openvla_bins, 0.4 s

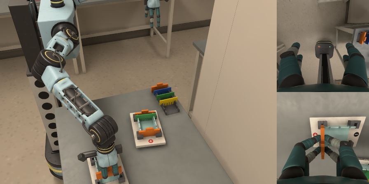R -105 280 933, 0 76 65, -31 -62 72, 2, tips 19 -10 130, 19 9 131, -19 9 130, -19 -10 130. L 77 -404 1470, -1 76 65, 22 64 -74, 112, tips 19 66 131, 19 -66 131, -19 -66 131, -19 66 131. Base. Camera 921, 0 -76 -65

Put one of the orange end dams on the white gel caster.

128 131 129 128 126 127 0 128 128 128 128 128 128 128 128 128 128 128 128 128 128 128 128 128 128 255 128 128 128 128 128 128 128 128 128 128 128 128 128 128 128
